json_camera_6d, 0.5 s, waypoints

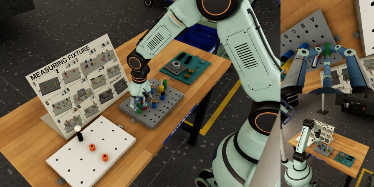R -5 53 983, -1 73 68, -100 -7 6, 15, tips 0 -15 145, 14 7 146, -13 7 146. Base. Camera 1619, 1 -73 -69
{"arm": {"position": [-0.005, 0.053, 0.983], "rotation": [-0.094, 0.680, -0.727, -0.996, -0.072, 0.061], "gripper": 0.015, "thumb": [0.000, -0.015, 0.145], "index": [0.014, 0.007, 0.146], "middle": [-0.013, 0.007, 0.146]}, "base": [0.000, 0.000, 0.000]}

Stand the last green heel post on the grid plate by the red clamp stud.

{"arm": {"position": [-0.004, 0.052, 0.982], "rotation": [-0.093, 0.679, -0.728, -0.996, -0.071, 0.062], "gripper": 0.022, "thumb": [0.000, -0.020, 0.145], "index": [0.018, 0.010, 0.146], "middle": [-0.017, 0.010, 0.146]}, "base": [0.000, 0.000, 0.000]}
